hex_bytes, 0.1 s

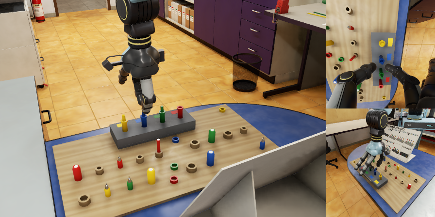R -71 435 812, -2 100 8, -35 -9 93, 22, tips 0 -24 176, 30 124 157, 0 22 178, -30 124 157. Camera 566, -2 49 87, 100 3 0

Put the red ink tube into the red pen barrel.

7EB7957F88017EF8E6DB3800800800800800800800800800800800800
